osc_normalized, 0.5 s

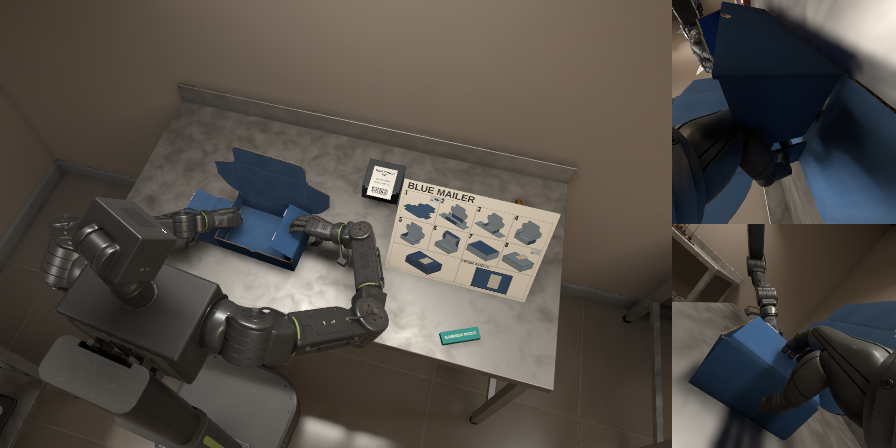R 486 -125 87, -2 57 -82, -2 82 57, 67, tips 13 -1 104, 18 79 105, 4 78 105, -11 80 102, -24 81 89. L 505 120 29, 74 16 -66, -21 98 1, 0, tips 8 -28 92, 17 -38 88, 5 -38 53, -9 -36 47, -19 -36 42. Base. Camera -162 -494 1444, 46 19 -87, 37 -93 0

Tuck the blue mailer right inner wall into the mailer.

[-0.001, 0.047, -0.044, 0.000, 0.000, 0.000, -0.70, 0.000, 0.000, 0.000, 0.000, 0.000, 0.000, 0.000, 0.008, 0.004, 0.000, 0.000, 0.000, 0.000, 0.000, 0.000, 0.000, 0.000, 0.000, 0.000, 0.000, 0.000, 1.00, 0.000, 0.000, 0.000, 0.000, 0.000, 0.000, 0.000, 0.000, 0.000, 0.000, 0.000, 0.000, 0.000, 0.000, 0.000, 0.000, 0.000, 0.000]
